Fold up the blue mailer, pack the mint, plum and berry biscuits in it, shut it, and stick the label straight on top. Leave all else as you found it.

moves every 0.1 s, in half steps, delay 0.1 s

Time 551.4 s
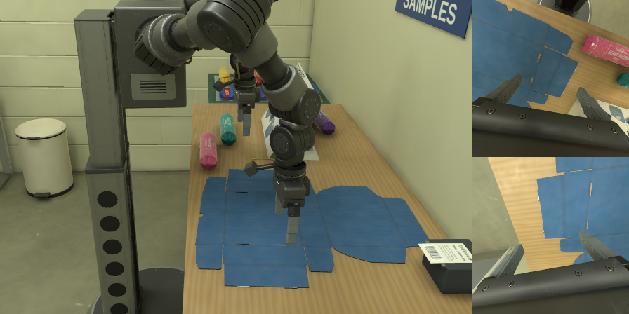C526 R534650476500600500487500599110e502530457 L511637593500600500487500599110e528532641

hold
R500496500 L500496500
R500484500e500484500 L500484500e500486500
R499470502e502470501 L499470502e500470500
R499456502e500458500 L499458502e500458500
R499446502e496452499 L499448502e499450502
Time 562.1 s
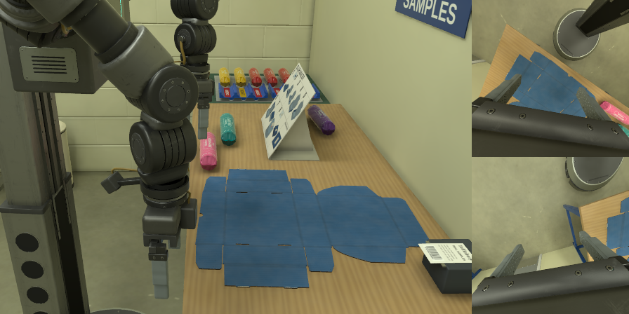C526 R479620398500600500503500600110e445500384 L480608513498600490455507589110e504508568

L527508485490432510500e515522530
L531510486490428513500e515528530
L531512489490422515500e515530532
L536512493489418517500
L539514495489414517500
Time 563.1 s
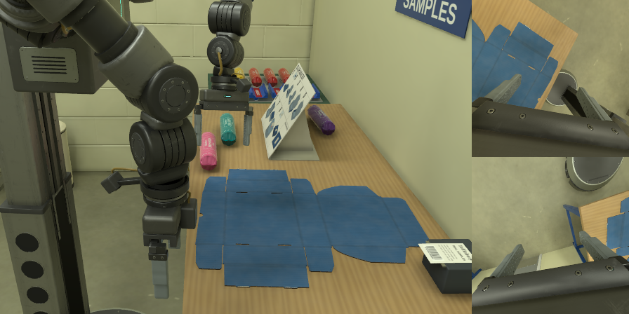C526 R479620398500600500503500600110e445500384 L498615509499595469409487461110e511525586

L551532522491402528500e504548544
L550534527491400528500e501548544
L551538530491398531500e499546543
L548540533491400531500e498542542
L547542540491400531500e495546545
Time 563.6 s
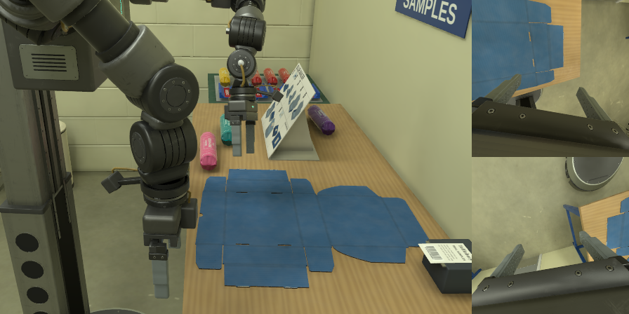C526 R479620398500600500503500600110e445500384 L512624514505593463480464409110e512538598

L547542544491402528500e493546545
L543546549491404528500e491542544
L539548554491406528500e489542540
L535548556492408527500e488538541
L531548558491410524500e486538540
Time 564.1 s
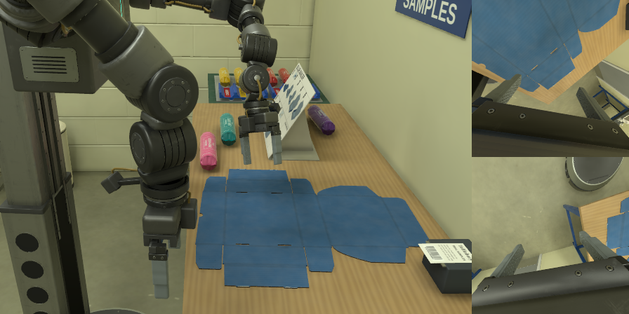C526 R479620398500600500503500600110e445500384 L524636526513592463567464435110e510549609

L527546559491414524500e486534537
L524546560493420522500e486532534
L521544560492422519500e484530533
L519544560492426517500e484530530
L514540557493432515500e485526529
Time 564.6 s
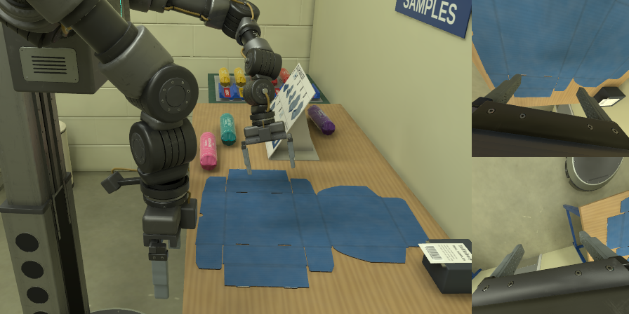C526 R479620398500600500503500600110e445500384 L531648542520593470598481505110e506559619

L511538554493436515500e485524526
L509534550493442512500e486520524
L507532549495448509500e485520522
L505528545497454508500e487518520
L503524541497460508500e489514517
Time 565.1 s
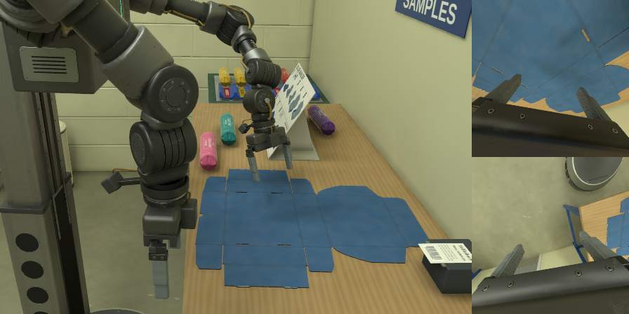C526 R479620398500600500503500600110e445500384 L534658556524594477581494559110e502565626

L500520533498466506500e490510515
L499518527499472504500e491510511
L501514521498478503500e493508509
L502508514499486502500
L499504507499494502500
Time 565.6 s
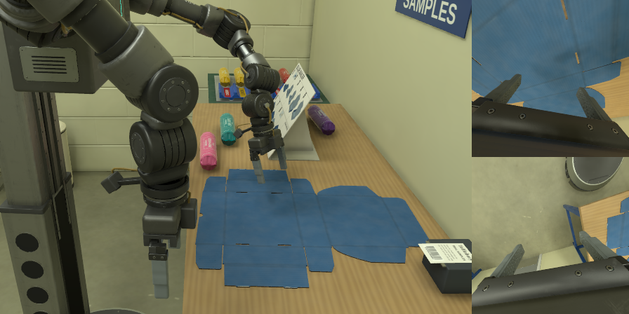C526 R479620398500600500503500600110e445500384 L534664564525595482560499580110e499568629

L499502504500498500500
hold
hold
R496502505501500498460 L500500500500500500480
R482514526511500496460 L506508502500496500500
